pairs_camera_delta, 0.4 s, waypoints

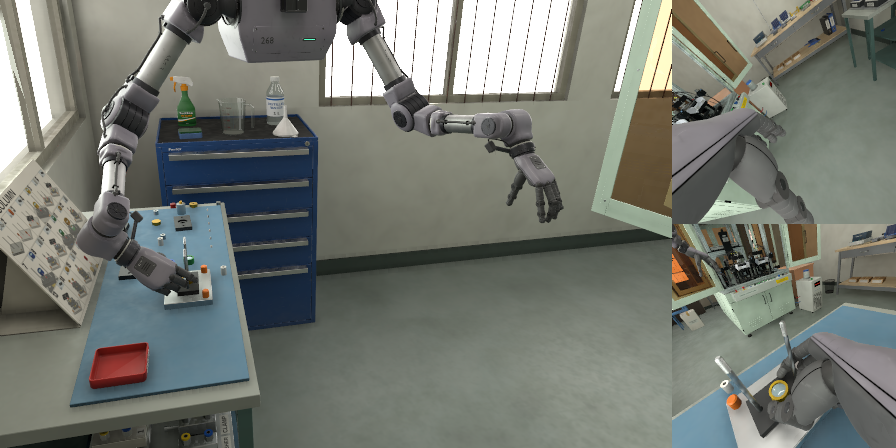R -365 130 1279, 37 40 84, 78 37 -51, 19, tips 15 23 124, 23 71 125, 5 44 74, -11 40 66, -27 38 59. L 488 -37 1350, -3 91 41, -49 -37 79, 96, tips 15 12 123, 26 -105 124, 5 -106 125, -16 -106 122, -40 -102 103. Base. Camera 703, 3 -91 -41

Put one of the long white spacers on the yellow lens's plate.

R: position x=+4 y=-92 z=-39 rotation rx=-0.6 ry=+0.0 rz=+0.5 grip=+1 thumb thumb_x=+0 thumb_y=+0 thumb_z=+0 index index_x=+0 index_y=+1 index_z=+0 middle middle_x=+0 middle_y=+0 middle_z=+1 ring ring_x=+0 ring_y=+0 ring_z=-1 little little_x=+0 little_y=+0 little_z=+1 | L: position x=+0 y=+0 z=+0
